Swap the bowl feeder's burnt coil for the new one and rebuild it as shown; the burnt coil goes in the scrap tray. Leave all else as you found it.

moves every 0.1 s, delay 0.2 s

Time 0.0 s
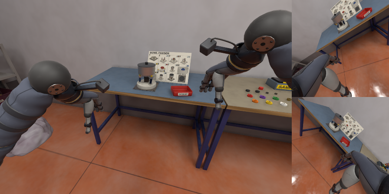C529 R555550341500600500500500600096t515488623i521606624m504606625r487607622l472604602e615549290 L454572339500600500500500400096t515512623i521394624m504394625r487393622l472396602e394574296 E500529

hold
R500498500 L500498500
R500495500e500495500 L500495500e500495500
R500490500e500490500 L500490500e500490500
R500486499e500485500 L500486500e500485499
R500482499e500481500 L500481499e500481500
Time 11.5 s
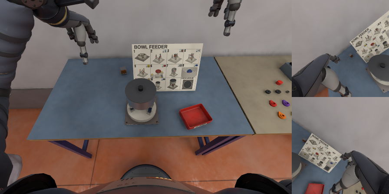C555 R554541346500600500500500600096t515488623i523605624m506606625r488548600l474559604e614540295 L453562343500600500500500400096t515512623i523394624m506394625r490460566l478461560e394565300 E500555

Rr500500488l501498479
Rl500501493
R499502500500500502500t500506501i501490501m500493500r500500498l501501496 L504501500500502500500t500494501i501510501m500507500e499498500
R497507499501500506500t500512501i501485501m500488500r500500499e508504492 L516505500500505500500t500488501i501515501m500512500e499492501
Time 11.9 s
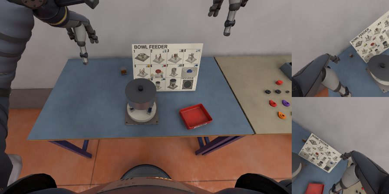C555 R554541346500600500500500600096t515488623i523606624m506606625r490540567l478538562e614540295 L453562343500600500500500400096t515512623i523394624m506394625r490460566l479461560e394565300 E500555

R495514498502500510500t500512501i500486500m500488500 L528509500500509500500t500488501i500514500m500512500e500487503
R495519497503500515500t500513500i500489500m500488500 L540513499500514500500t500487500i500511500m500512500e504485506
R493523496503500518500t500512500i500488500m500488500 L547515499500517500500t500488500i500512500m500512500e509484509
R492524497503500518500t500513500i500488500m500488500 L550516500500517500500t500487500i500513500m500512500e516491513
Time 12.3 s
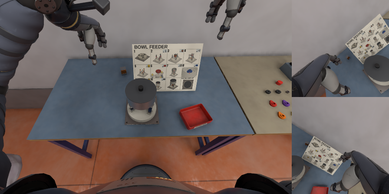C555 R552546346486599503500497600075t515501624i524589625m506593625r490540566l479539559e619545291 L464566343500600500486500401075t515499624i524411625m506407625r490460566l479461560e395560302 E500555

R491523497503499518500t500511500i500495500m500489500 L548517500500517499500t500487500i500510500m500512500e521501514
R491524497503499518500t500504500i500497500m500495500 L542519500500518499500t500495500m500505500
R491524497503500519500t500503500m500496500 L535524500500516499500t500497500m500505500
R490524497503500519500t500502500i500497500 L528533500500510499500t500497500m500503500
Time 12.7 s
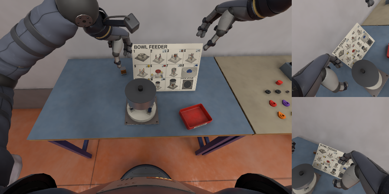C555 R546558344457590507501492600050t515514624i524579625m506579625r490540566l479539559e626555280 L486575343499600500458499409047t515485624i524424625m506421625r490460566l479461560e403559307 E500555

R490524496503500518500t501516498i499491499m500492498r500500498l500500499 L520541500t500491499i499505499m500505499r500500499l500500499
R491523497503500518500t500502500i500499500m500498500r499500500l500499500 L510546500501501500500t500499500i500501500m500502500r500501500l500501500e503533494
R492523497503500518500t500498500i500502500m500501500l500500501 L502544499t500501500i500499500r500501500l500501500
R493523497503500518500r500500501l500500501 L499534499t500503500r500500501l500500501
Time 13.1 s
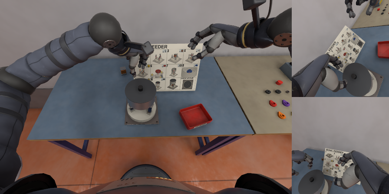C555 R541568343434574511504488599037t515522624i523574625m506574625r490540565l479539559e632562268 L494593343499600500453500412039t515480624i523427625m506425625r490460566l479461559e407570307 E500555

R494525497503500517500 L499521500
R494532498502500512500 L500509500r500499500l500499500
R494540498501499507500 L500502500
R495547499
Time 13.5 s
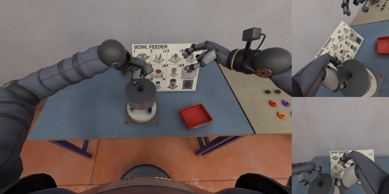C555 R538580342420558513506486599046t515516624i524577625m506577625r490540566l479539560e634567259 L493601343500600500453500412042t515482624i524425625m506425625r490460566l478461560e406576305 E500555

R497546500
R499536500
R500523499
R500510499
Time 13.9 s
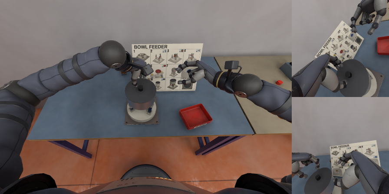C555 R537596342419557512505486599046t515516624i524577625m506577625r490540566l479539560e633574257 L493601343500600500453500412042t515482624i524425625m506425625r490460566l478461560e406576305 E500555

R500502500
hold
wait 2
L501510501
L501521503
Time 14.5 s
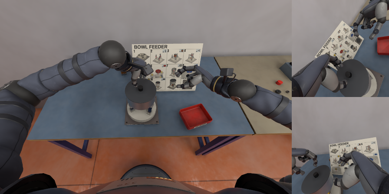C555 R537599342419557513505486599046t515516624i524577625m506577625r490540566l479539560e633575256 L493601343500600500453500412042t515482624i524425625m506425625r490460566l478461560e406576305 E500555

L501527503
L501526502
L500521501
L500514500500501500500
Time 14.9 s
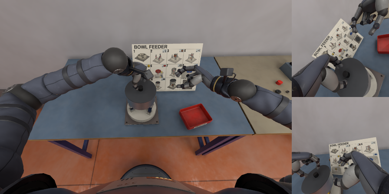C555 R537599342419557513506486599046t515516624i524577625m506577625r490540566l479539560e633575256 L494611344500600500453500412042t515482624i524425625m506425625r490460566l478461560e406581303 E500555

L500506500
L500502500
hold
hold
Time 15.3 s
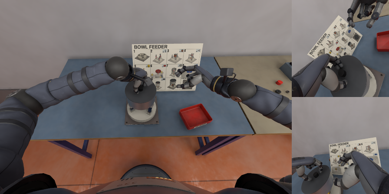C555 R537599342419557513505486599046t515516624i524577625m506577625r490540566l479539560e633575256 L494615345500600500452500412042t515482624i524425625m506425625r490460566l478461560e406583302 E500555

Lt500497500i500504500m500504500
Lt500496500m500505500
Li500505500m500505500
Lt500496500i500505500m501505500
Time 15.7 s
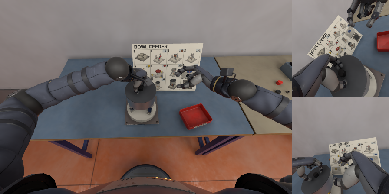C555 R537599342419557513506486599046t515516624i524577625m506577625r490540566l479539560e633575256 L494615345500600500452500412037t515480624i524427625m506428625r490460566l478461560e406583302 E500555

Lm501505500
Lt500497500i500505500m500505500
Lt500497500i500505500m500505500
Lt500497500m500505500
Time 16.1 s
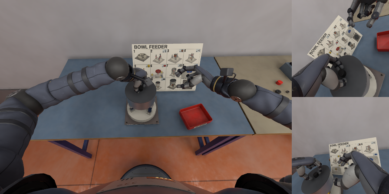C555 R537599342419557513506486599046t515516624i524577625m506577625r490540566l479539560e633575256 L494615345500600500452500412028t515476624i524433625m507434625r490460566l478461560e406583302 E500555

Lt500496500i500505500m500505500
Li500505500m500506500
Lt500496500i500505500m500500499
Lt500498500i500502500m500502499
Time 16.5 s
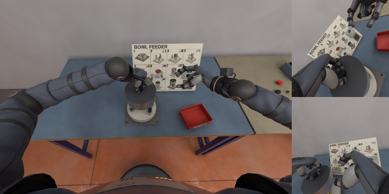C555 R537599342419557513506486599046t515516624i524577625m506577625r490540566l479539560e633575256 L494615345500600500452500412019t515473624i524439626m507439626r490460566l478461560e406583301 E500555

Lt501489497i499505498m499506497r500500498l501500498
Lt501483495i498508497m499510496r500500497
Lt501486496i499507497m499508497l501500497
Lt501486496i499508497m500508497r500500497
Lr500500497l500500498
